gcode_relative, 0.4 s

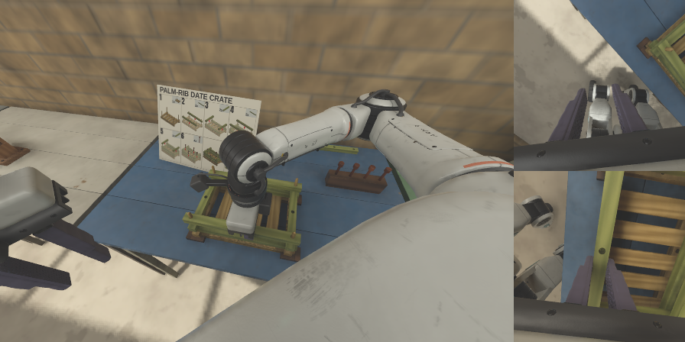R 307 -109 903, 0 0 -100, 77 -64 0, 21. L 327 169 1038, 0 0 -100, 26 -97 0, 42. Base. Camera 139 -38 1334, 58 -32 -75, -48 -88 0

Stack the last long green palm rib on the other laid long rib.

T1 G91 G1 X0.0 Y0.0 Z-10.0 A0.0 B0.0 C0.0 S0.0
